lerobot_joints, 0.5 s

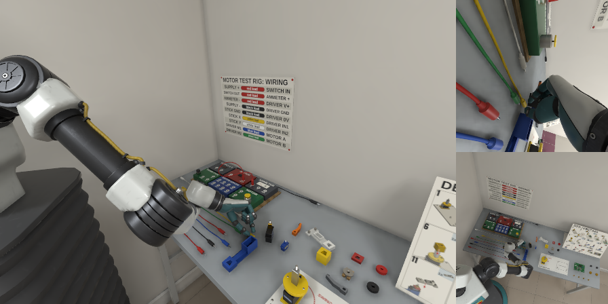R joints -34 40 90 -17 -78 63, 111 -611 26, -59 -41 -69, 57 -82 0, 3, tips 15 33 125, 16 58 126, 6 44 75, -10 40 66, -21 39 59. Torso joints 452. Base. Camera -459 -511 580, 91 -7 -41, -11 -99 -7
{"j1.pos": -34.4, "j2.pos": 40.5, "j3.pos": 90.3, "j4.pos": -16.9, "j5.pos": -78.5, "j6.pos": 63.1, "grip.pos": 3, "thumb_x.pos": 14.9, "thumb_y.pos": 32.9, "thumb_z.pos": 124.6, "index_x.pos": 15.8, "index_y.pos": 58.3, "index_z.pos": 126.1, "middle_x.pos": 6.3, "middle_y.pos": 43.9, "middle_z.pos": 74.6, "ring_x.pos": -9.7, "ring_y.pos": 40.2, "ring_z.pos": 65.9, "little_x.pos": -21.3, "little_y.pos": 38.9, "little_z.pos": 59.5, "t1.pos": 452.0, "forward.pos": 0.0, "left.pos": 0.0, "turn_left.pos": 0.0}

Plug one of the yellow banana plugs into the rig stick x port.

{"j1.pos": -29.8, "j2.pos": 35.6, "j3.pos": 83.7, "j4.pos": -22.8, "j5.pos": -76.2, "j6.pos": 60.2, "grip.pos": 0, "thumb_x.pos": 15.9, "thumb_y.pos": 42.7, "thumb_z.pos": 122.1, "index_x.pos": 17.4, "index_y.pos": 46.3, "index_z.pos": 123.3, "middle_x.pos": 6.3, "middle_y.pos": 43.9, "middle_z.pos": 72.7, "ring_x.pos": -9.7, "ring_y.pos": 40.2, "ring_z.pos": 63.9, "little_x.pos": -20.8, "little_y.pos": 38.9, "little_z.pos": 57.5, "t1.pos": 452.0, "forward.pos": 0.1, "left.pos": 0.0, "turn_left.pos": 0.0}
